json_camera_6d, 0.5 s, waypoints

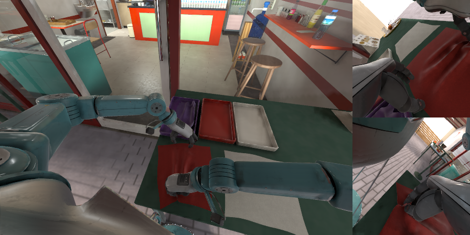R 1 268 465, -5 68 73, -98 -19 11, 0, tips 14 42 122, 22 52 124, 4 53 124. L 27 114 576, 0 69 72, -98 -15 14, 54, tips 15 -12 124, 21 -81 126, 4 -81 125. Base. Head 28 46. Camera 536, 0 -69 -72
{"right": {"position": [0.001, 0.268, 0.465], "rotation": [-0.210, 0.705, -0.678, -0.976, -0.187, 0.108], "gripper": 0.000, "thumb": [0.014, 0.042, 0.122], "index": [0.022, 0.052, 0.124], "middle": [0.004, 0.053, 0.124]}, "left": {"position": [0.027, 0.114, 0.576], "rotation": [-0.209, 0.703, -0.679, -0.978, -0.153, 0.142], "gripper": 0.054, "thumb": [0.015, -0.012, 0.124], "index": [0.021, -0.081, 0.126], "middle": [0.004, -0.081, 0.125]}, "base": [0.000, 0.000, 0.000], "head": [0.489, 0.804]}

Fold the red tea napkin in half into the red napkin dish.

{"right": {"position": [0.001, 0.269, 0.466], "rotation": [-0.210, 0.704, -0.678, -0.976, -0.187, 0.108], "gripper": 0.000, "thumb": [0.019, 0.067, 0.110], "index": [0.019, 0.034, 0.115], "middle": [0.005, 0.044, 0.120]}, "left": {"position": [0.026, 0.129, 0.587], "rotation": [-0.209, 0.703, -0.679, -0.978, -0.153, 0.142], "gripper": 0.036, "thumb": [0.015, -0.021, 0.124], "index": [0.021, -0.071, 0.126], "middle": [0.004, -0.073, 0.125]}, "base": [0.000, 0.000, 0.000], "head": [0.490, 0.804]}
